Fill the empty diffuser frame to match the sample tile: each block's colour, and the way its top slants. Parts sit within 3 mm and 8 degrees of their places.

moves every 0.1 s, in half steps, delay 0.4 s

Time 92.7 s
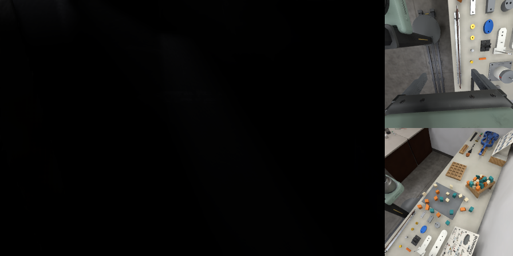C524 R569528291500600500569500573110e482446285

hold
B505500500
B517500500
B533500501
B546500501
B552500501
B550500501
B543500501
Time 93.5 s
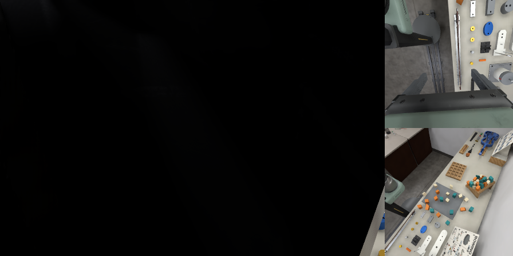C524 R566529294500600500569500573110e480446287

B530500500
B514500500
B502500494
B498500481
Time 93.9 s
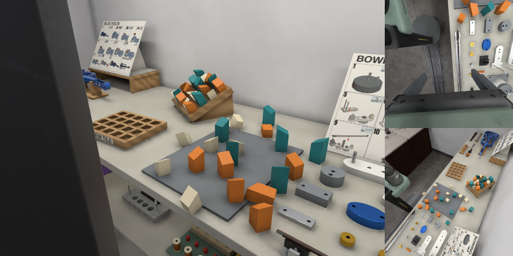C524 R549528309500600500568500573110e464446302

B499500465
B500500451
B500500440
B500500434
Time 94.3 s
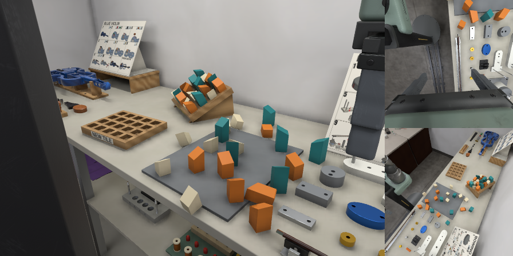C524 R546528312500600500569500572110e458446307

B501500432
B501500433
B500501440
B500501450
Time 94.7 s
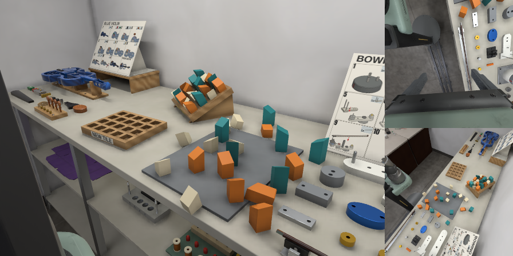C524 R546528296500600500580500560110e459446305

B500499462
B500499477
hold
hold
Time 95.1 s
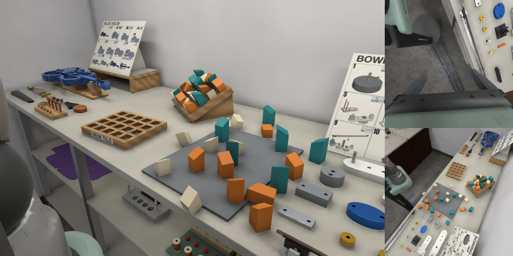C524 R544528276500600500590500544110e460446302

hold
hold
hold
R496500526500500500460
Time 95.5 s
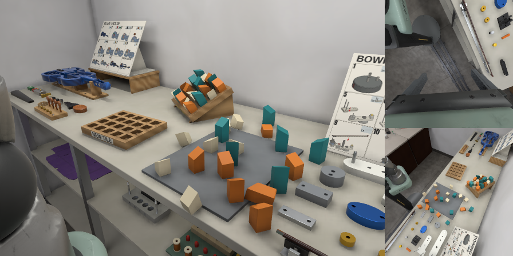C524 R542528271500600500592500538110e461446302

R493500554500502500460
R488498582500504500462
R485498598
R484498607500502500500
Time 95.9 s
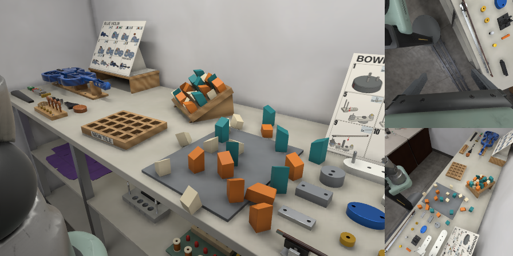C524 R542528272500600500592500538107e461446302

R484498607500504500500
R484500607
R484504607502502501500
R486508608502504501500
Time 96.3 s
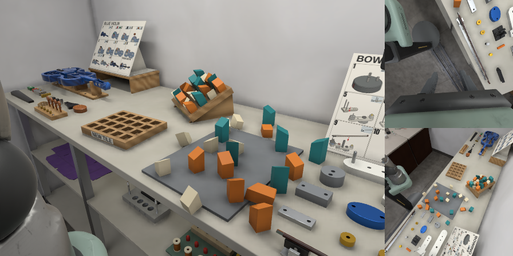C524 R539528290500600500593500537054e455444306

R487514607500504500500
R486524604500504500500
R485534601
R487550590502502501500
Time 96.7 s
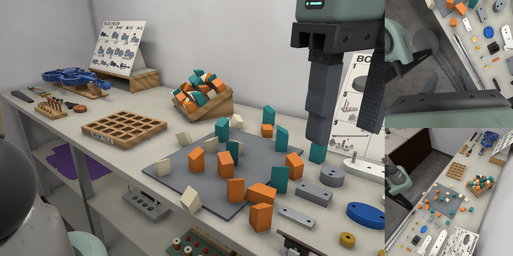C524 R536529314500600500594500534054e450444309

R489566580500504500500
R491582565
R491594549503502499500e559510508
R496598530503504499500e563514504
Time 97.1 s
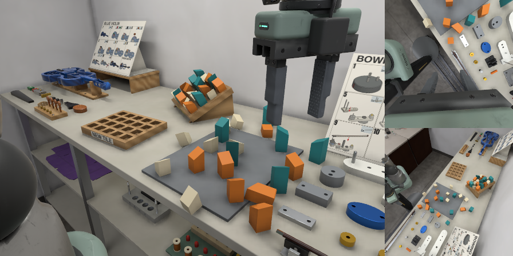C524 R533535337500600499595500532054e452444311

R500594516
R498574511500502500500
R498548503
R498524499
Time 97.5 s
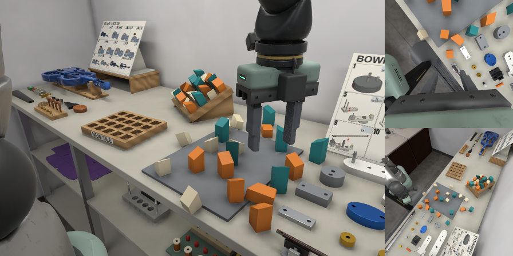C524 R531554350500600500596500529054e462446314

hold
hold
hold
R501508514
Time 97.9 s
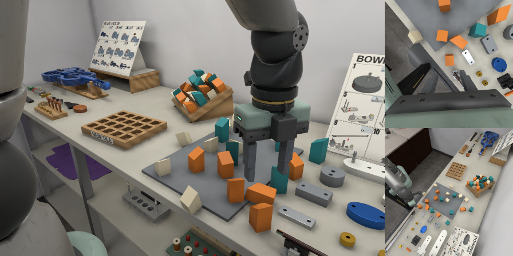C524 R531568352500600500596500527054e474449315

R499518525
R499540521
R499556506
R500552500
R500536500
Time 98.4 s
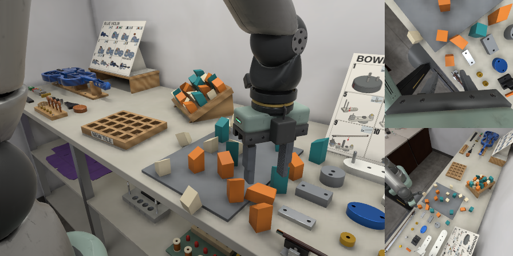C524 R531569353500600500596500528054e475450316

R500518500
R500506500
hold
hold
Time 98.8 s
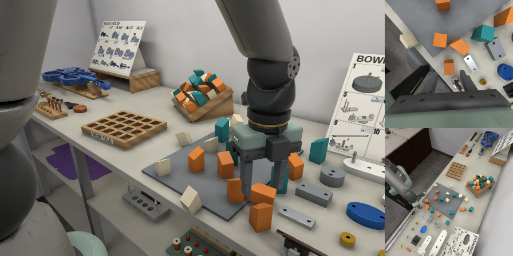C524 R530579356500600500596501528054e483453319

R499522502501502498500
R497544501
R499548502
R500538500
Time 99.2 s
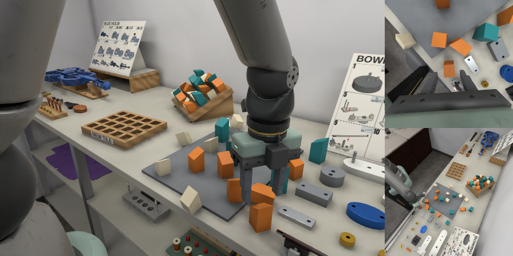C524 R530582356500600500596500528054e484454320

R500520500
R500506500
hold
hold
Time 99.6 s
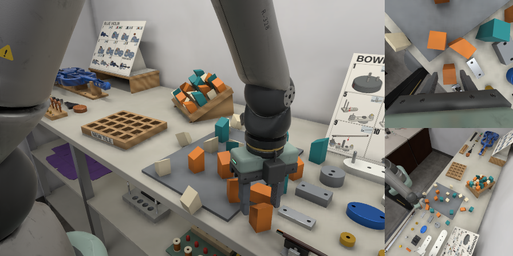C524 R530590356500600500596500527054e489457322

R500500500500500500460
R500500500500500500460
R500500500500500500460
R500500500500500500490
R500486500500500500490
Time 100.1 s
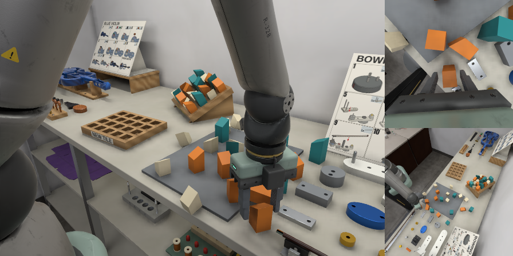C524 R530592356501600500596499527054e491458323

R500462500500500500490
R500436500
R500420500
R490428508
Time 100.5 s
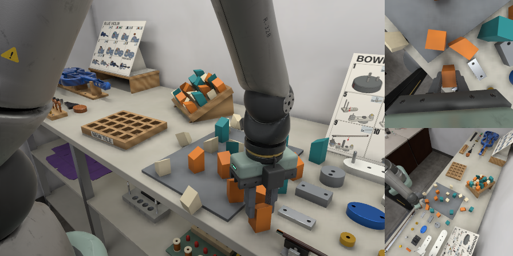C524 R530592356500600500596500527031e491458323

R478450524500496500500
R460470546500492500500
R443482563499490502500e478492510
R431488575499490502500
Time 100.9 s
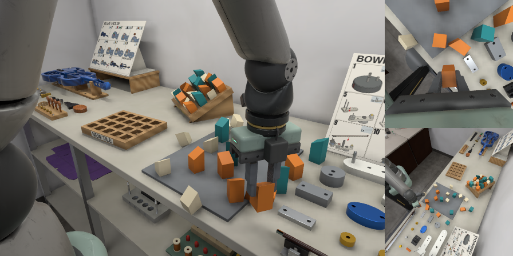C524 R530577356501600500596499527031e482453319

R428492580500488500500
R427494582502488501500
R428496580502488501500
R428498580500488500500
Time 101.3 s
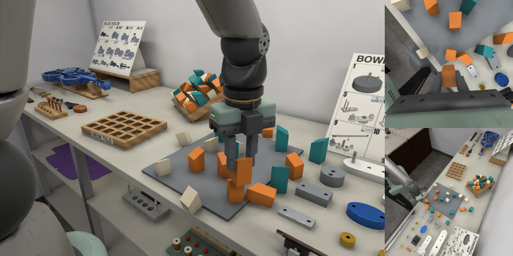C524 R520571367501600500595500532031e474450320

R427498582500488500500
R428498580500490500500
R428500580502490501500
R428502580502488501500e511516544
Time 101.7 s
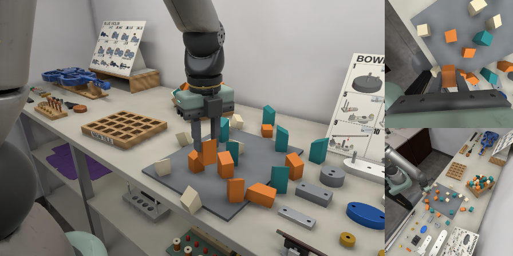C524 R504569385500600500591499541031e471449326

R429500581500488500500e510520548
R429500581500488500500
R427502582500488500500
R428504580502488501500
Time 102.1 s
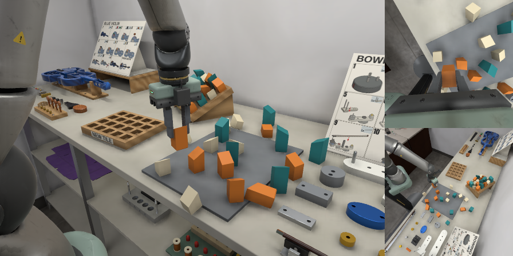C524 R487569403501600500587499548031e470452335

R429504578502488501500
R428504580500490500500
R428506580500490500500
R428506580502488501500
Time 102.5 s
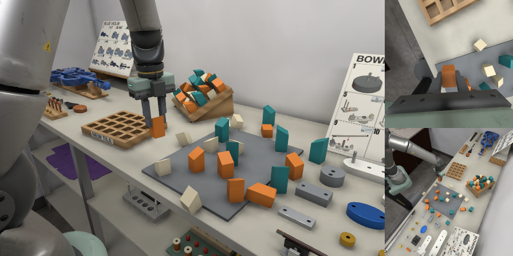C524 R471570421500600500583500556031e471456347

R428504580502488501500e482544564
R428506580500488500500e479550565
R428510580501488498500e471554567
R428510580503488499500
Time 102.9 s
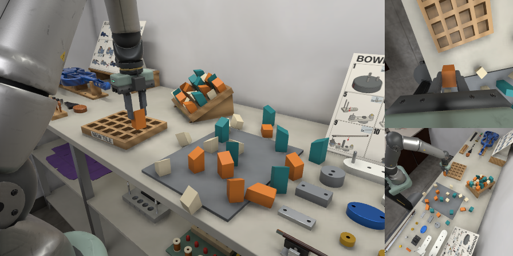C524 R455571439500600499578500563031e469464361

R428510580502488501500
R429512578500490500500
R428514580500490500500
R429516578502488501500
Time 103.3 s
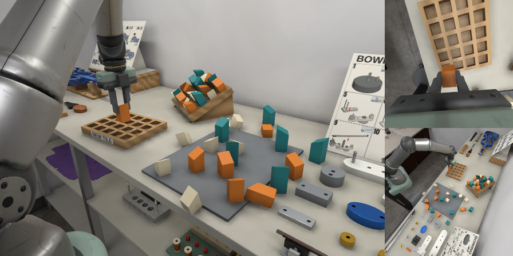C524 R439572457501600500571500570031e464475376

R433520576503488499500
R444522562503490499500
R461524542502494501500
R481516524502496501500
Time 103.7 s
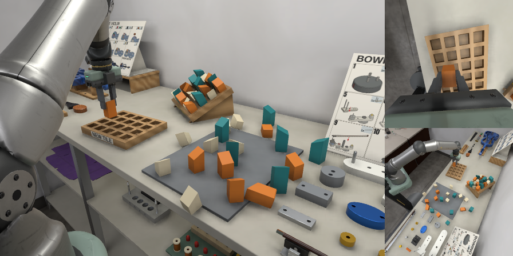C524 R423575475500600499565501576031e452491390

R493506512
hold
hold
hold
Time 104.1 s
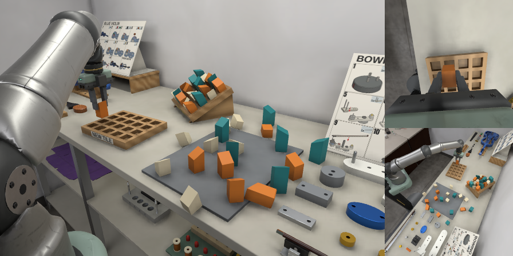C524 R413580486500600500560500580031e439510399

R501516498
R501528498
R501528498
R500522500
R500520500
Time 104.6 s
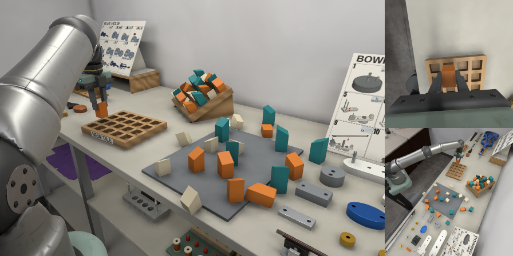C524 R412580487500600500560500580031e437513400

R500520500
R500510500
hold
hold
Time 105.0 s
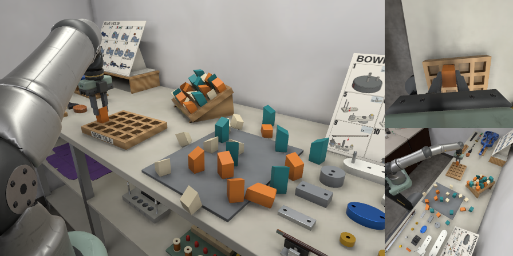C524 R412586487500600500560500580031e438514401

R500502500500500500519
hold
hold
hold
R502486501
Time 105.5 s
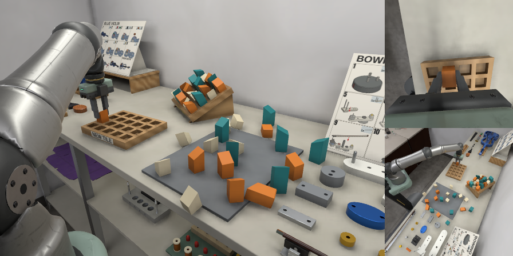C524 R412588487500600500560500580031e438515401

R502462501
R504446498500502500500
R511446497500504500500
R535458493499508497500
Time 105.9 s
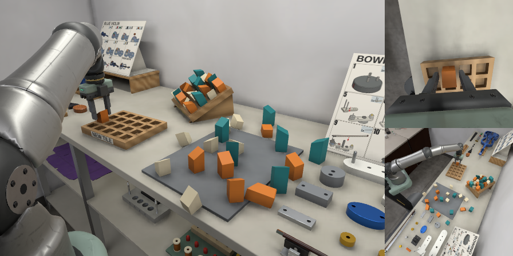C524 R412588487500600500560500580050e438515401

R566470488499514495500
R589482484500518493504e556460485
R603490481500520493500
R607494481500522493500
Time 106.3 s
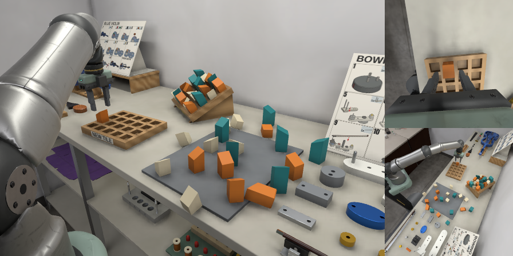C524 R414578486500600500561500579050e438511400

R606496480501522491500
R606498480501522491500
R607498481501522491500
R607500481501522491500
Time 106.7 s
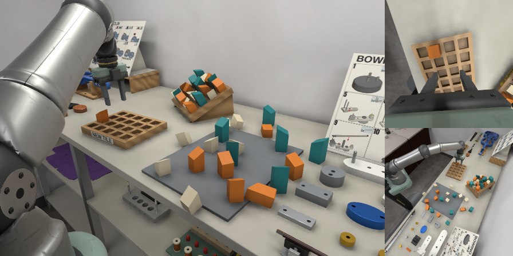C524 R432574483505600500570497571054e449502396

R606502480501522491500
R606504480501522491500
R607504481502522492500
R607504481502522492500
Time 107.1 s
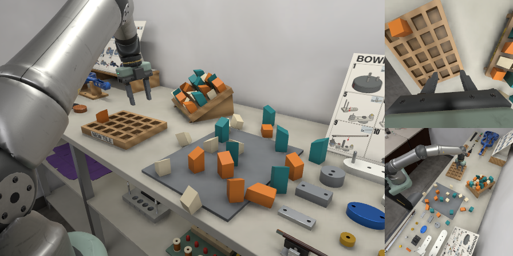C524 R456573479511599499581491558054e459495392

R606504480503520490500e540500489
R605506482503520490500
R607506481503522490500
R607508481505522491500
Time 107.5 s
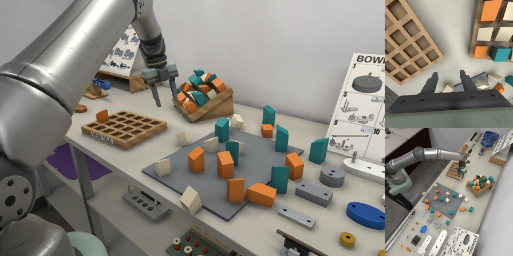C524 R479574474517599498589485543054e467493388

R605510482505520491500
R606512480503520490500
R605512482503522490500
R605514482506522490500
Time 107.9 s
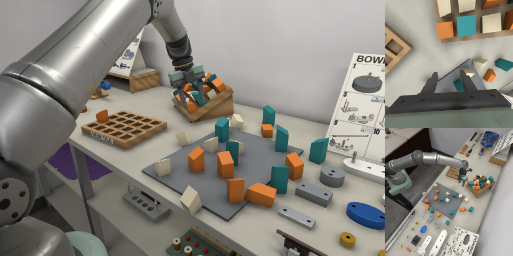C524 R503575470523597497594478528054e475494386

R606516480506520490500
R602520483508520491500
R596524484507520493500
R580524488504516493500
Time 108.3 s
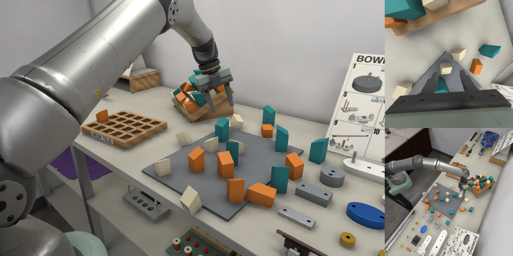C524 R526578466529596496595471511054e483498385

R556522492504510493500
R531516495503506495500
hold
hold
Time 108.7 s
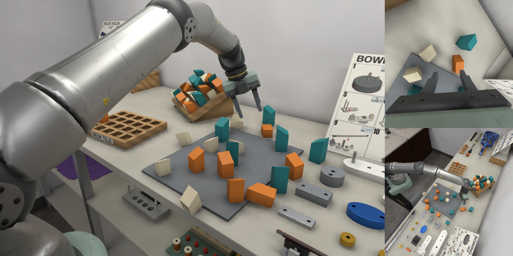C524 R549582462535594496594465495054e490507385

hold
R500500500
R505514499
R514534497
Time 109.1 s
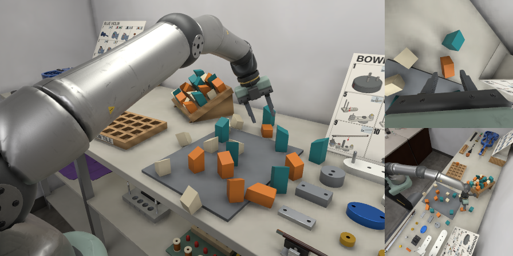C524 R557586460537593495592463489054e493513385

R520546498
R517542499
R510528499
hold
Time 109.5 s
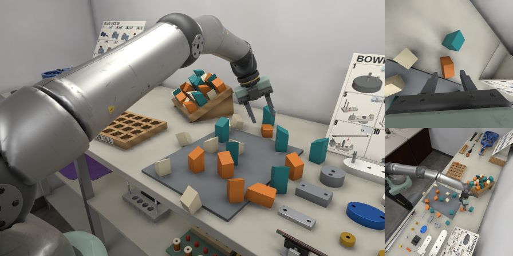C524 R558586460537593495592462489054e493513385

hold
R500500500
hold
R500500500500500500460
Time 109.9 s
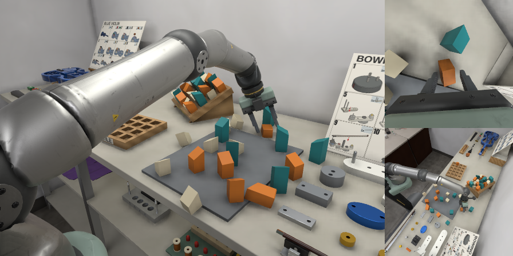C524 R561595460537593495592462489054e495520386

R500500500500500500460
R500500500500500500460
R500504500500500500490
R498492499501500503490
R497468498501502503490
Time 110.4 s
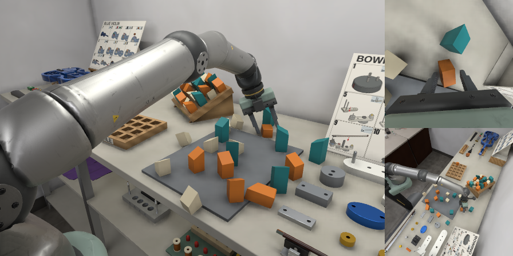C524 R561595460537593495592462489052e495521386

R483444490501504505490e503448480
R460424478504506509500
R437424464504508512500
R421440457504510512500
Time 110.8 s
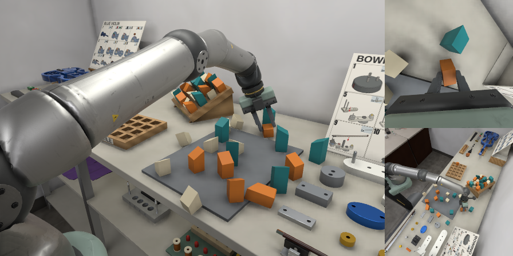C524 R561594460537593496592463489033e495519386

R411458450503510514500
R406468447503510514500
R404478446503510514500
R402488445502508513500e474430451
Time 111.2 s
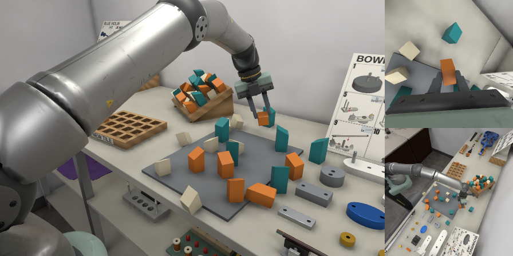C524 R553579455531595497594469484032e494501380

R402496445502508513500
R402504445502510515500
R402514445502510515500
R406526447502510513500
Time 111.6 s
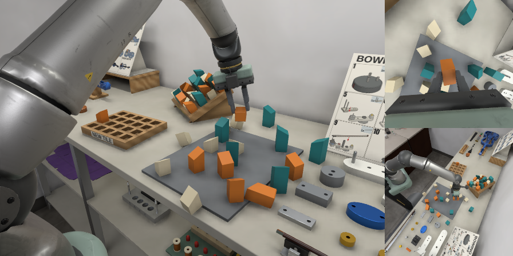C524 R532572444522597498595478476032e487479369

R411540450502510513500
R418556454501510514500
R436564466502508513500
R460564481501506510500
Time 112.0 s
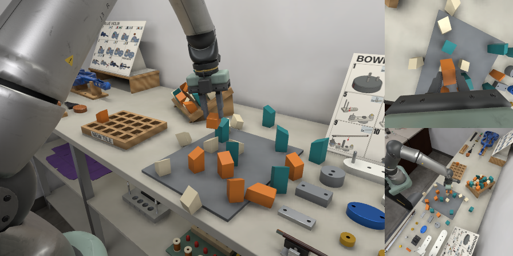C524 R511573432512599499594488469032e480467359

R482554491500504507500
R495538497
R498520499
hold
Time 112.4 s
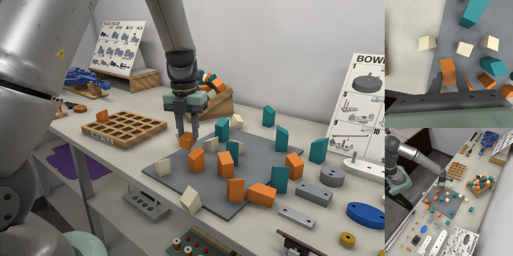C524 R494584423503600500593497463032e477464357

hold
R503504499
hold
R500500500
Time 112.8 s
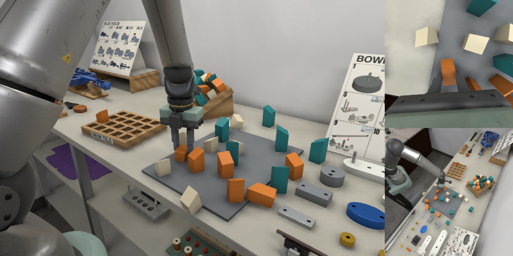C524 R491592421500600500592500461032e479467361

hold
hold
hold
R500500500500500500519
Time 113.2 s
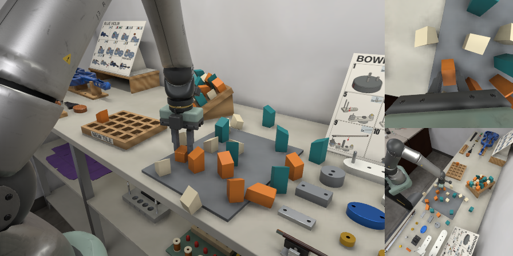C524 R491593421500600500592500461031e479468361

hold
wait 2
R502492501
R503472499
R509454496500504500500
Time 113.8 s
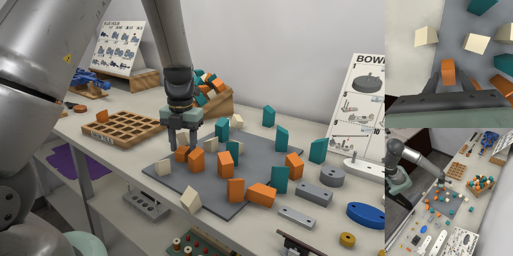C524 R491593421500600500592500461050e479468361

R521448492500510500500
R543450487500516500500
R568460476500522500500
R587470469499526502504
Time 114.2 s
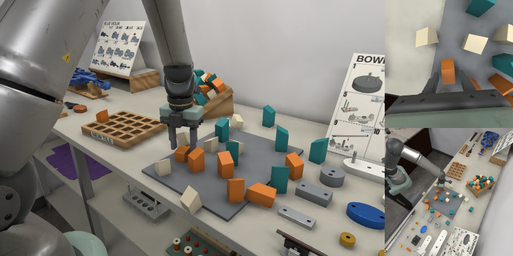C524 R491590421500600500592500461050e478466359

R594480468499526502500
R597488468500526500500
R597494468501526498500
R597498468500526500500
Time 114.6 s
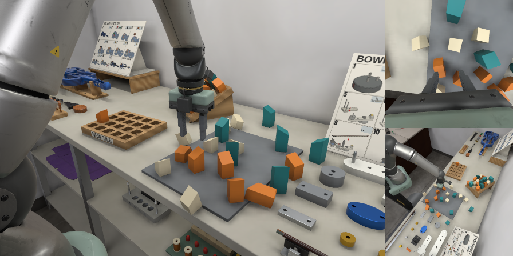C524 R500579418500600500587500450050e478462352

R595502467500526500500e542520488
R595504467500526500500e544522489
R595508467500526500500e543526495
R593512470500524500500e542528497
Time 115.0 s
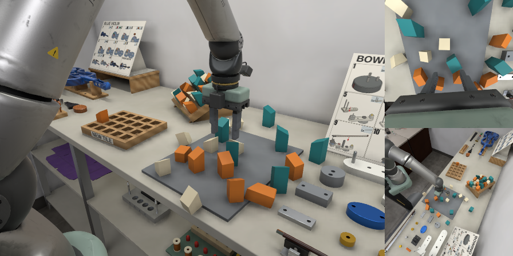C524 R522576411500600500575500434054e484463349

R591516469498524499500e543532498
R578518472499522497500
R554520481501514498500
R531516491500508500500
